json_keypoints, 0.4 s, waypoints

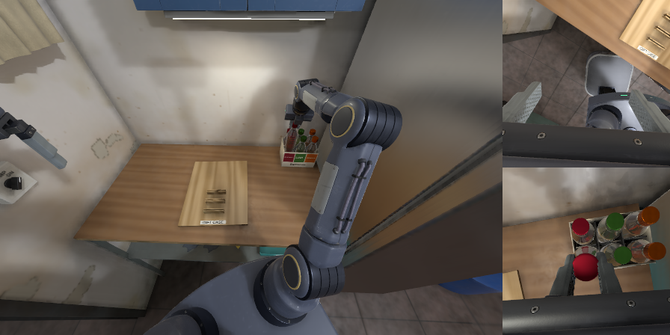R 566 -501 253, 35 -22 -91, -53 -85 0, 25. L 404 268 474, 0 0 -100, 0 -100 0, 110. Base. Head -25 48. Camera 45 -34 706, 60 -28 -75, -42 -91 0
{"right": {"points": [524.1, -474.5, 361.6, 578.3, -482.5, 252.6, 554.6, -520.4, 252.7]}, "left": {"points": [403.8, 267.5, 594.0, 403.6, 202.6, 474.0, 403.7, 332.6, 474.0]}, "base": [0.0, 0.0, 0.000], "head": [-0.436, 0.839]}

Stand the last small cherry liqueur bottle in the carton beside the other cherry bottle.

{"right": {"points": [524.8, -473.5, 330.5, 572.7, -492.2, 221.6, 562.1, -509.2, 221.7]}, "left": {"points": [403.6, 267.8, 594.0, 403.6, 202.7, 474.1, 403.6, 332.7, 474.0]}, "base": [0.1, 0.0, 0.000]}
